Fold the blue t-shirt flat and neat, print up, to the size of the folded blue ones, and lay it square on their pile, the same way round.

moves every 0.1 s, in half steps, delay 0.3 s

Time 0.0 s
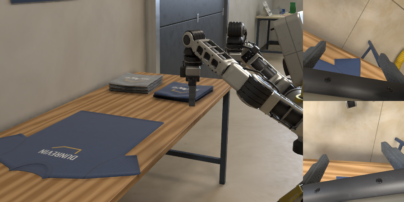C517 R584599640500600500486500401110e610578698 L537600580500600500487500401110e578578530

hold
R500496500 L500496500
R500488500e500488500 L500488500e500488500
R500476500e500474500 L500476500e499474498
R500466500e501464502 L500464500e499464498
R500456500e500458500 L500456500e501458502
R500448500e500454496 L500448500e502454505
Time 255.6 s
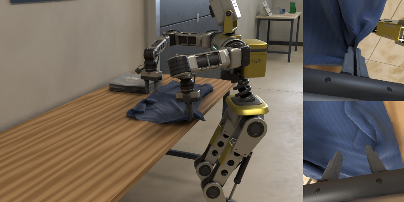C517 R501644751504600498421504561048e527576816 L548658701513599494594486469003e528581637

R508528512499490498500
R505514506500494500500
hold
R500500500
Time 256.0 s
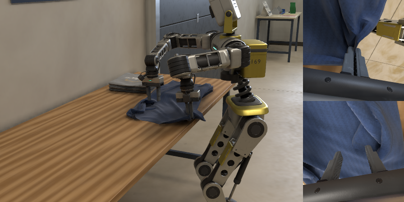C517 R503652755506600497415507552048e529580820 L548658701513599494594486469003e528581637

hold
R500502500499500498503
R500508500
R500516500497500499496
R498522501497500497500
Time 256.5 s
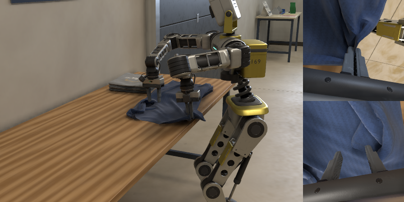C517 R504654755506600497414506550048e530581820 L548658701513599494594486469003e528581637

R499526503498502495500
R500526500497502493500
R500522500496500495500
R500516500497500497500
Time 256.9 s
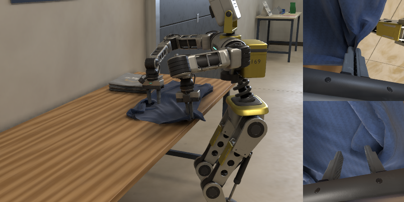C517 R504657755507600496414509550046e530583820 L548658701513599494594486469003e528581637

R500512500497500497500
R499508498
R500506500499500498494
R498504501
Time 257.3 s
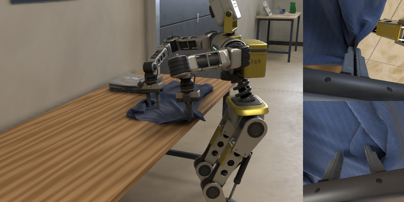C517 R504661755511599493415513550046e530586820 L548658701513599494594486469003e528581637

R495502502498500496488
R495502502
R495502504498500496494
R494502505497500493500
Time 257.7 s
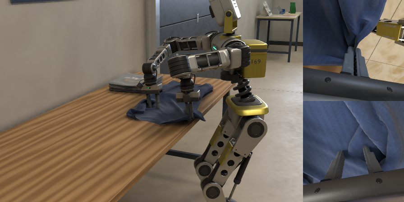C517 R503663755513599492415515550040e530586820 L548658701513599494594486469003e528581637

R493500503494500492491
R493500503494500492500
R495500504495500494496
R495502504498500496500
